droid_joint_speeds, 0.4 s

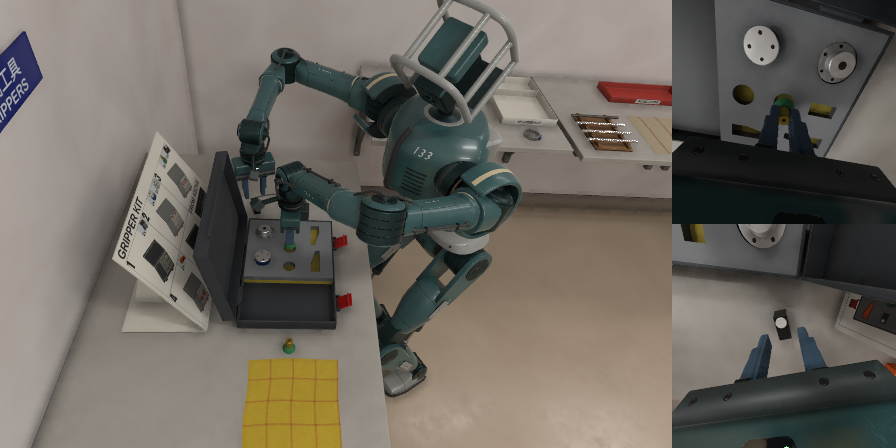R joints 96 56 -101 111 -89 83 150, 430 -243 68, 0 0 -100, 100 -9 0, 36. L joints 106 6 -111 94 106 -71 57, 407 -39 74, 0 0 -100, -43 -90 0, 14. Torso joints 321. Base. Camera 762 738 999, -38 -60 -71, -89 45 9

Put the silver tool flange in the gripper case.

[0.00, 0.00, 0.00, 0.00, 0.00, 0.00, 0.00, 0.67, -0.03, 0.00, -0.02, 0.00, -0.03, 0.02, 0.01, 0.92, 0.000, 0.000, 0.000, 0.000]
